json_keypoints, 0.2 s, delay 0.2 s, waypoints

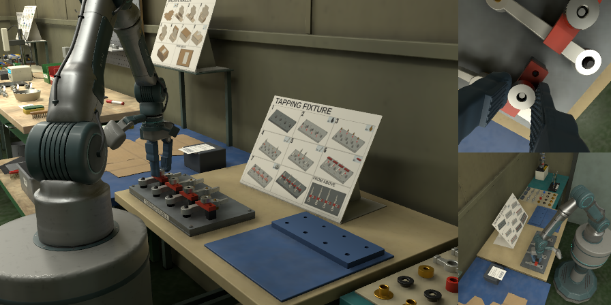R 421 327 67, 0 -1 -100, -98 -19 0, 26. Base. Camera -344 -984 560, 60 75 -28, 78 -63 -3
{"arm": {"points": [420.5, 327.9, 186.7, 443.5, 331.0, 66.8, 398.5, 322.1, 66.7]}, "base": [0.0, 0.0, 0.000]}

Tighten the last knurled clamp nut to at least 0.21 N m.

{"arm": {"points": [421.0, 333.3, 186.3, 430.3, 329.6, 66.3, 411.4, 336.3, 66.3]}, "base": [-0.2, 0.0, 0.000]}
